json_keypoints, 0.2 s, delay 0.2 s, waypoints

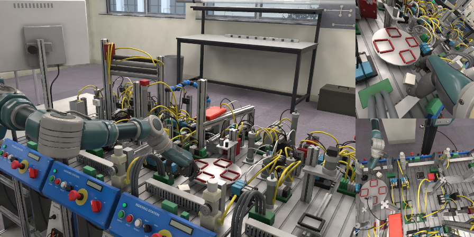R 420 -570 890, 11 8 -99, 59 -81 0, 52, tips 15 13 124, 24 80 125, 7 81 125, -10 40 66, -21 39 59. Camera -417 -1168 1469, 76 56 -34, 59 -80 1
{"arm": {"points": [406.7, -580.4, 1008.7, 398.6, -541.2, 889.9, 441.0, -599.8, 889.8], "thumb": [15.2, 13.0, 124.0], "index": [23.9, 80.2, 125.3], "middle": [6.7, 80.6, 125.0], "ring": [-10.0, 40.1, 65.6], "little": [-21.5, 39.2, 59.2]}}

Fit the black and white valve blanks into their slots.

{"arm": {"points": [402.0, -581.9, 1001.1, 394.1, -543.0, 882.2, 436.2, -601.6, 882.1], "thumb": [15.3, 13.0, 124.0], "index": [23.9, 79.5, 125.3], "little": [-21.2, 39.4, 59.3]}}
